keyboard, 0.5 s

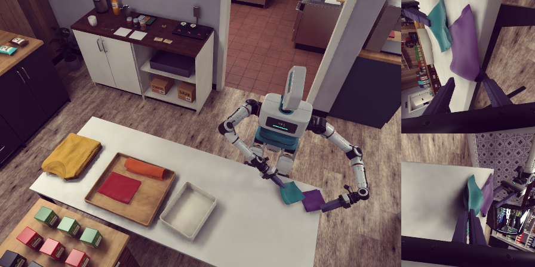R 549 1682 927, 72 55 -43, 47 -84 -28, 5. L 787 1709 776, -87 47 -16, 46 88 9, 66. Base. Camera 1721, 0 77 64, 100 1 0

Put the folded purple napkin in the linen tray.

R> z2 L> d10 r4 w19 x14
